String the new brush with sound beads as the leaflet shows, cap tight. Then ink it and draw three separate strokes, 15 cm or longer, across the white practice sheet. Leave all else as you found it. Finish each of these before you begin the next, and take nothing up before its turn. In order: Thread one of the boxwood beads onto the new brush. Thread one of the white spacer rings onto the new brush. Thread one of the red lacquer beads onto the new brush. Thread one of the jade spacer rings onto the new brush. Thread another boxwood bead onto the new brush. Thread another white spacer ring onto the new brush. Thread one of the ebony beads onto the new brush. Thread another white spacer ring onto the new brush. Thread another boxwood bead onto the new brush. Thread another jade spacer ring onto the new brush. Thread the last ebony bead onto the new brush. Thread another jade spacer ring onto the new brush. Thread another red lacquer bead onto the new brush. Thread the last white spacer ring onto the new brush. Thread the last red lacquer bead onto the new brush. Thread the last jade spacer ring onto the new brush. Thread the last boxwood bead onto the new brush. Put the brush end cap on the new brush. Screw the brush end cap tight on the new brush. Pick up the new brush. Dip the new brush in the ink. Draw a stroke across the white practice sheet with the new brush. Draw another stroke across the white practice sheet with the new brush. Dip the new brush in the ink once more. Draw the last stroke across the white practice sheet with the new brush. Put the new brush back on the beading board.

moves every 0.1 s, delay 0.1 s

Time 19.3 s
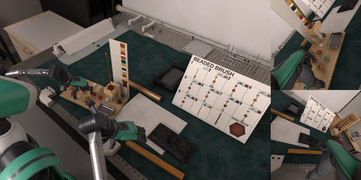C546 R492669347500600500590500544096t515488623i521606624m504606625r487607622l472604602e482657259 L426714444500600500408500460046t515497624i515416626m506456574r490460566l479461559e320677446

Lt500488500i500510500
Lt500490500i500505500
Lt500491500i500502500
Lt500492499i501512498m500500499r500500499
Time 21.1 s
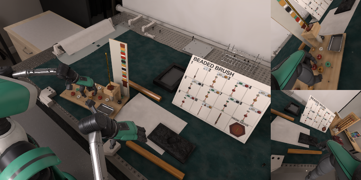C546 R492669347500600500590500544096t515488623i521606624m504606625r487607622l472604602e482657259 L435715447500600500405500468025t515481624i515426625m506456575r490460566l479461559e328679448

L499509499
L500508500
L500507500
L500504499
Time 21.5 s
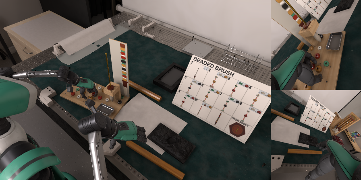C546 R492669347500600500590500544096t515488623i521606624m504606625r487607622l472604602e482657259 L435718446500600500405500468025t515481624i515426625m506456575r490460566l479461559e327681447

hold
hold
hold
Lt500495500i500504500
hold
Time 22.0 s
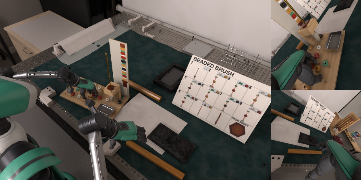C546 R492669347500600500590500544096t515488623i521606624m504606625r487607622l472604602e482657259 L434719446500600500405500468023t515480624i515427625m506456575r490460566l479461559e327681447

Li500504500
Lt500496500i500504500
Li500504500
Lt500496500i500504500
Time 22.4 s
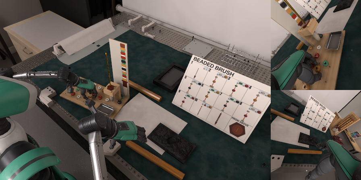C546 R492669347500600500590500544096t515488623i521606624m504606625r487607622l472604602e482657259 L434719446500600500405500468015t515474624i516432625m506456575r490460566l479461559e327681447

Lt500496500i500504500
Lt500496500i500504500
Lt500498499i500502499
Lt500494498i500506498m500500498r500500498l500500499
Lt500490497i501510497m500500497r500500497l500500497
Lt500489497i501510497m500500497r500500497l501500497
